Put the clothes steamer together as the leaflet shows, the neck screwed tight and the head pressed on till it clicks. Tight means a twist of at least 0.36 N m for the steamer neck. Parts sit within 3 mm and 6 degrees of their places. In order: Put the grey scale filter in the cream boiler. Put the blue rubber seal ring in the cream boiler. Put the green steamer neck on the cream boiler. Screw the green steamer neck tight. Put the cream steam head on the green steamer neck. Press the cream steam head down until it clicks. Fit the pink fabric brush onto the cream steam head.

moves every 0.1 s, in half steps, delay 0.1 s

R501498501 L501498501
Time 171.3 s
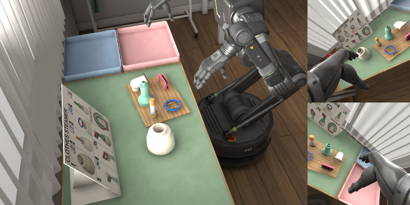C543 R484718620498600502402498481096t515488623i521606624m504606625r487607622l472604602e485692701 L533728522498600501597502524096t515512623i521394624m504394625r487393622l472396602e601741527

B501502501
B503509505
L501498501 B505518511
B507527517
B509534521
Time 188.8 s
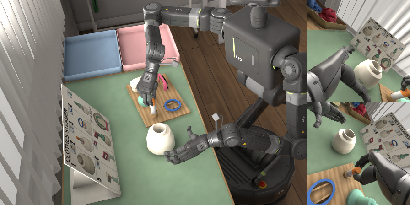C543 R471770541497600500452498413017t515530624i524563625m507560625r490540560l479539554e477721643 L494776489422530555558500581096t515536606i521370607m504370608r487369604l469375583e617795488

R503496500t501514496l500501498
R503492500
R501484499i499493498m500492497r500501499l500501499
R500480500t501514496l500501499
R500474500t501515496r499501499
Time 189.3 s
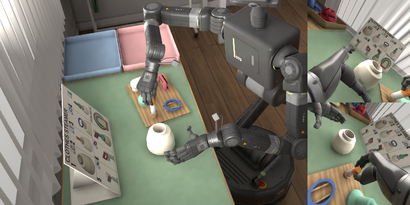C543 R471769541497600500451498413017t515530624i524563625m506560625r490541557l478541552e477721643 L494776489422530555558500581096t515536606i521370607m504370608r487369604l469375583e617795488

R500470500
R501462501r499501499
R501458501t501516495
R503456500i499492498m500491496
R503460500r500501500
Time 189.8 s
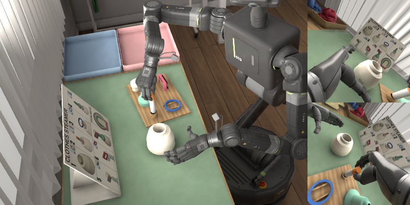C543 R471761541497600500452498413016t515530624i524563625m506560625r490542556l478542551e477718643 L494776489422530555558500581096t515536606i521370607m504370608r487369604l469375583e617795488

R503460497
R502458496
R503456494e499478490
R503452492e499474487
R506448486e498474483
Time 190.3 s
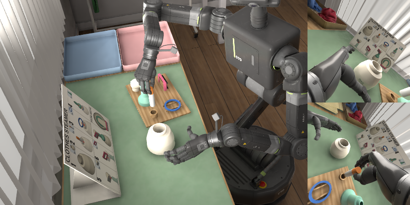C543 R471751540497600500451498413016t515530624i524562625m507560625r490543556l478542551e477714642 L494776489422530555558500581096t515536606i521370607m504370608r487369604l469375583e617795488

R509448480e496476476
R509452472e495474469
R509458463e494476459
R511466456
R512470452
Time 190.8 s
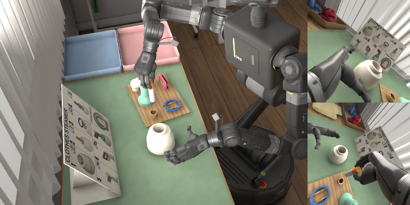C543 R472740534497600500452498413016t515530624i524562625m507560625r490543556l478542551e476707635 L494776489422530555558500581096t515536606i521370607m504370608r487369604l469375583e617795488

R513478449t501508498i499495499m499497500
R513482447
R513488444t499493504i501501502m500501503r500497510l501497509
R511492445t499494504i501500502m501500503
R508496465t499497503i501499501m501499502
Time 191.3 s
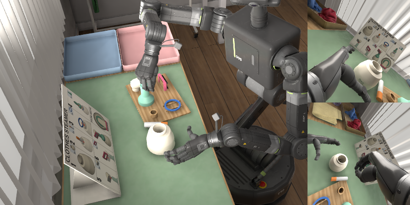C543 R475735521497600500452498413000t516543621i523555624m506552623r490542558l478540553e474704621 L494776489422530555558500581096t515536606i521370607m504370608r487369604l469375583e617795488

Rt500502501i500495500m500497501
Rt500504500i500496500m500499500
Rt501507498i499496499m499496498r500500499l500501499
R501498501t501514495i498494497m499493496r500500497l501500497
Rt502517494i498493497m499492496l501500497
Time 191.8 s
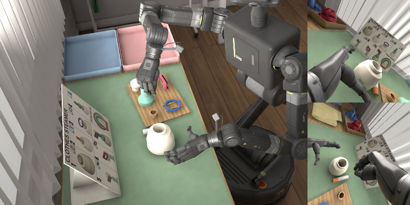C543 R476734516497600500452498413000t515541625i524552625m506551625r490540566l479539560e475703616 L494775489422530556558500581096t515536606i521370607m504370608r487369604l469375583e618795488

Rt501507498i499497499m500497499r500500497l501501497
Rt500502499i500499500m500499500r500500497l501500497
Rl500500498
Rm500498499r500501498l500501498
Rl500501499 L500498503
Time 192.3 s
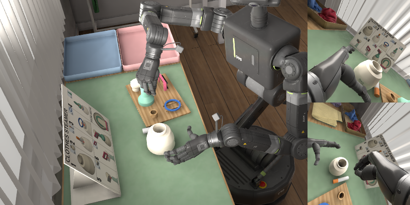C543 R476734516497600500452498413000t515542624i524552625m506550625r490540561l479539555e475703616 L494776489422530556558500581096t515536606i521370607m504370608r487369604l469375583e618795488

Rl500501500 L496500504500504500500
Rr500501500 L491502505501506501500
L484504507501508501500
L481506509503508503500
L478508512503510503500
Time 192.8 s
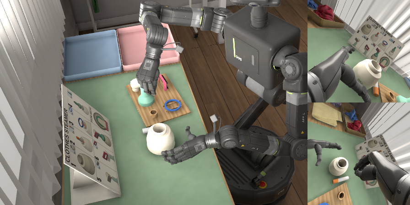C543 R476734516497600500452498413000t515542624i524551625m506550625r490541560l479540555e475703616 L491776490425529559562500579096t515536606i521370607m504370608r487369604l469375583e616794486

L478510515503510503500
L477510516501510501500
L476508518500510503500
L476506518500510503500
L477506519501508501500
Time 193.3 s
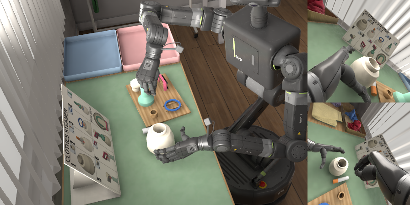C543 R476734516497600500452498413000t515542624i524551625m506550625r490541560l479540555e475703616 L486779494429526566568500573096t515536606i521370607m504370608r487369604l469375583e612792483

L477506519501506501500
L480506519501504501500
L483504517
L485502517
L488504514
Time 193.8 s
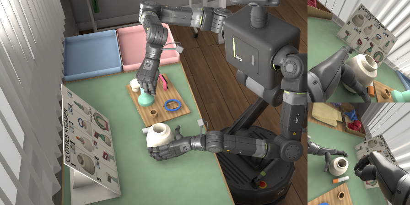C543 R476734516497600500452498413000t515542624i524551625m506550625r490541560l479540555e475703616 L480781499432525569572500570096t515536606i521370607m504370608r487369604l469375583e606791483

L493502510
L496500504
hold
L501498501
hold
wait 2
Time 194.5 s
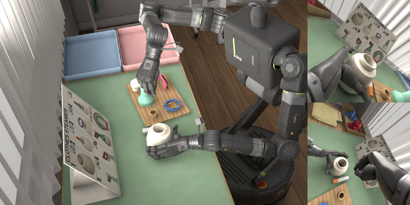C543 R476734516497600500452498413000t515542624i524551625m506550625r490541560l479540555e475703616 L478782500432525569571500570096t515536606i521370607m504370608r487369604l469375583e604792485

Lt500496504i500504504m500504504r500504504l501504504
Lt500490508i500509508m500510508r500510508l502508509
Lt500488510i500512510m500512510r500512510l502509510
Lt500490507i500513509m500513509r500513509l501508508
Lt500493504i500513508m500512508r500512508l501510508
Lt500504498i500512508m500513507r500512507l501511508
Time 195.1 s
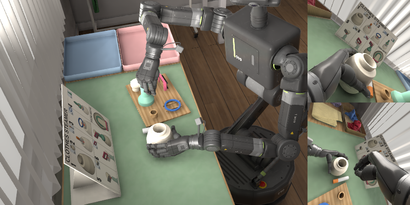C543 R476734516497600500452498413000t515542624i524551625m506550625r490541560l479540555e475703616 L478782500432525569571500570096t515525616i521384618m504384620r487384616l471386595e604792485

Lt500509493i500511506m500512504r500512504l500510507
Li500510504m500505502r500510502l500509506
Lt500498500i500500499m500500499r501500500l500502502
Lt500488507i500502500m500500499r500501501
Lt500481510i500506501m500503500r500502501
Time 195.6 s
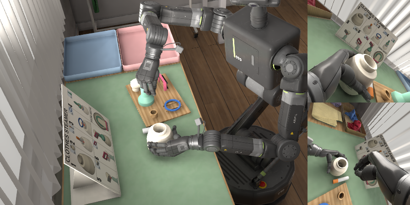C543 R476735516497600500452498413000t515542624i524551625m506550625r490541560l479540555e474703616 L478782500432525569571500570096t515530612i521395624m504393624r488393621l472398604e604792485

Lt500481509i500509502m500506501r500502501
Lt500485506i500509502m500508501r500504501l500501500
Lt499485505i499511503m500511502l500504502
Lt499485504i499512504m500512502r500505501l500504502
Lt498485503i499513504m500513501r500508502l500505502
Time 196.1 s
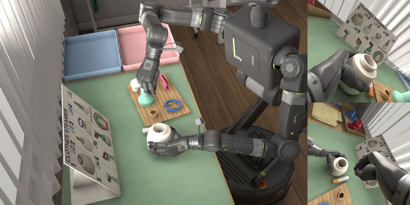C543 R476734516497600500452498413000t515542624i524551625m506550625r490541560l479540555e475703616 L478782500432525569571501570096t516515621i521398624m504394625r487393621l472399604e604792485

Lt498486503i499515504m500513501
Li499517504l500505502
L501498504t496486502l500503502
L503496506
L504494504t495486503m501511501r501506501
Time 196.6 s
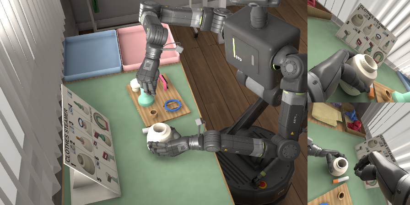C543 R476735516497600500452498413000t515542624i524551625m506550625r490541560l479540555e475703616 L478782500431525568571501571096t517516621i521397625m504397625r487396622l472401605e604792485

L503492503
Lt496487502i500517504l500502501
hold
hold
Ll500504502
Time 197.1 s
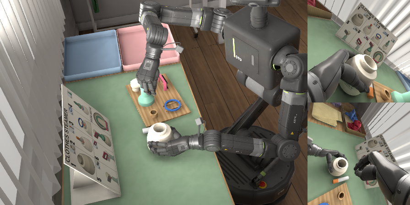C543 R476734516497600500452498413000t515542624i524551625m506550625r490541560l479540555e475703616 L478781500432525569571500570096t515516621i521397625m504397626r487396622l472401605e604792485

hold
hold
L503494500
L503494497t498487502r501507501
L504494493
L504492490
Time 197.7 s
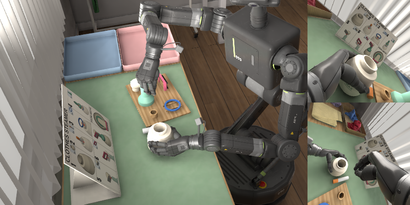C543 R476734516497600500452498413000t515542624i524551625m506550625r490541560l479540555e475703617 L478781500432525569571500570096t514518620i521398626m504398626r487397622l472402606e604792485

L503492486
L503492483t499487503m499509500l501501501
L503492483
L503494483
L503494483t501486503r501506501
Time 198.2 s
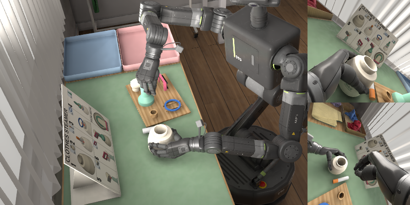C543 R476734516497600500451498413000t515542624i524551625m506550625r490541560l479540555e475703617 L479781496432524569571500570096t513519619i520400626m504400626r488398622l472404606e605791482

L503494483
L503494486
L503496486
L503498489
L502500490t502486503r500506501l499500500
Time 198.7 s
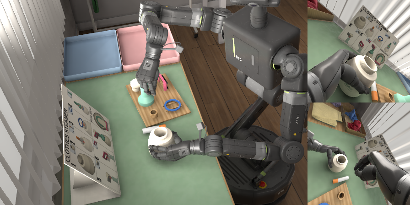C543 R476734516497600500452498413000t515542624i524551625m506550625r490541560l479540555e475703616 L479781493432524569572500570096t514519620i521401626m504400626r488398622l472404607e606789479

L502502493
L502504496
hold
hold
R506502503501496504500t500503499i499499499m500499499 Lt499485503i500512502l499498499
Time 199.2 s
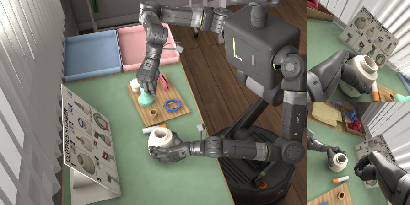C543 R476734516497600500452498413000t515542624i524551625m506550625r490541560l479540555e475703616 L479781492432524569572501570096t516519620i521401626m504400626r488399622l472405607e606788478

R508508506501494507500t500495500i500506500m500506500r500500502l500500502
R511512509501492510500t500484501i501515501m500518501l500499504
R512516510501490510500t500479501i502521501m500522501
R515520510501490513500t500483500i500516500m500517500r500500502l501499503
R515524513501490513500r500500502
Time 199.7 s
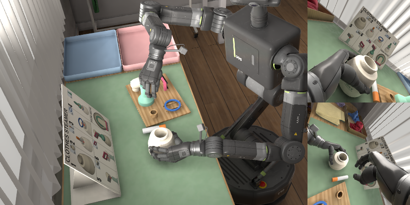C543 R478738518490599500457496410028t515526625i525568626m506569626r490541562l478539558e474704618 L479781492432524569572501570096t516519620i521400626m504400626r488399622l472405607e606788478

R517526515502488514500r500500502 Lt498485504m500507501
R518530513502488514500r500500502
R520532512502488514500
R518534513502488514500r500499501
R515538513502486514500r500499501
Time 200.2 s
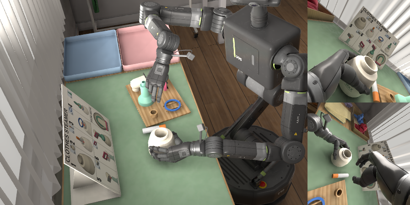C543 R482746521477597500468493406039t515520624i524573625m506574625r490541565l479539559e474707621 L479781492432524569572501570096t515520619i521401626m504401627r488399622l472405607e606788478

R514542512502486517500
R514542509502486517500e498510507
R514544509502486517500
R513544507501486516500
R511546506501486516500
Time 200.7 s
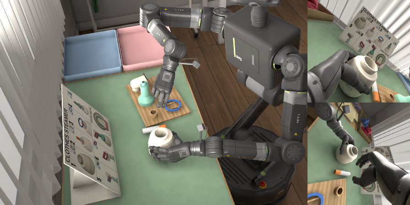C543 R485757524463593498481491402039t515520624i524573625m506574625r490540566l479539559e473711623 L479781492432524569572501570096t515520620i521401626m504400627r488399622l472405607e606788478

R508544503502486517500
R506546500504486516500
R506544500504486516500
R504544502502486517500 Lt499484503l501497499
R503542500501486516500
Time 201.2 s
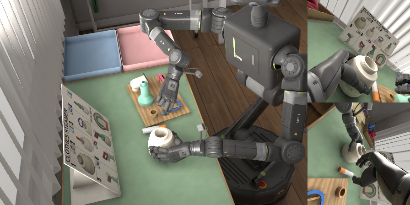C543 R486769525451587495494491401039t515520624i524573625m506574625r490540566l479539559e473717622 L479781492432524569572501570096t515520620i521401626m504400627r488399622l472404607e606788478

R501542499501488516500
R500540497501488516500e500520494
R497540497502488514500e500518494
R494534497502488514500e500516497
R496530498501488513500
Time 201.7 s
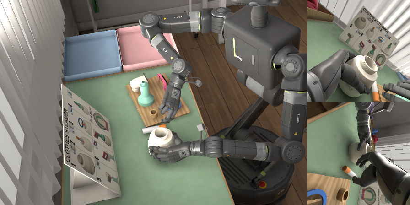C543 R485779524441581491505492400039t515520624i524573625m506574625r490540566l479539559e473723621 L479781492432524569572501570096t515519620i521401626m504400627r488399622l473402605e606788478

R497526497501490513500
R499522499501490513500
R500520497501490510500
R500514497500492508500
hold
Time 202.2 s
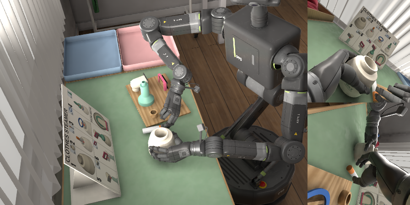C543 R484786523434574485516495401039t515520624i524573625m506574625r490540566l479539559e473727621 L479781492432524569572501570096t515519620i521401626m504400627r488399622l473402605e606788478

hold
hold
R500502500
R497508500
R497512500
R494514500501500501500
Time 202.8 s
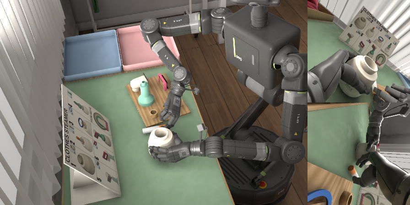C543 R484788523433573485517495402039t515520624i524573625m506574625r490540566l479539559e473729620 L479781492432524569572501570096t515519620i521401626m504400627r488399622l473402605e606788478

R494516500
R494516500
R497514500
R496510498
hold
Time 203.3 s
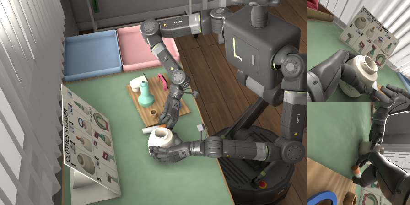C543 R482792523433572485517496402039t515520624i524573625m506574625r490540566l479539559e473731620 L479781492432524569572501570096t515519620i521401626m504400627r488399622l473402605e606788478

R500500500
Li499513502l499499500
hold
Ri500501500
Rt500505500i500496500m500495500 Ll500502501
Rt500509500
Rt500504500m500495500
Rt500503500i500495500m500495500 Ll500499500
